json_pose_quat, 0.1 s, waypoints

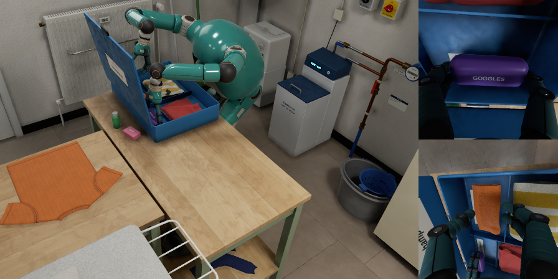R 531 -38 932, 31 0 -95, -95 0 -31, 47, tips 0 -33 146, 12 31 147, -12 31 147. L 623 287 872, 17 0 -99, 1 100 0, 126, tips 0 74 145, 12 -69 146, -12 -70 146. Base. Camera 1239 1571 1925, -46 -61 -64, -82 57 4
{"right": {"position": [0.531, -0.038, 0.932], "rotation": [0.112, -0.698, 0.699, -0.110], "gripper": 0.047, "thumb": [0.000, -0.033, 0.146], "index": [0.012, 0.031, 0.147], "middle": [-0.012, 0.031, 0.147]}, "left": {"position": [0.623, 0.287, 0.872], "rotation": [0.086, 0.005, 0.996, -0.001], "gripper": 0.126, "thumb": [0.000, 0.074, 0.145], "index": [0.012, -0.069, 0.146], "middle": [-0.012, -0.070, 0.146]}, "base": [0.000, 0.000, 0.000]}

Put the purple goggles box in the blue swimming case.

{"right": {"position": [0.531, -0.037, 0.931], "thumb": [0.000, -0.032, 0.146], "middle": [-0.012, 0.030, 0.147]}, "left": {"position": [0.631, 0.288, 0.848], "rotation": [0.086, 0.011, 0.996, -0.005], "gripper": 0.111, "thumb": [0.000, 0.049, 0.152], "index": [0.012, -0.048, 0.150], "middle": [-0.012, -0.049, 0.150]}, "base": [0.000, 0.001, 0.000]}
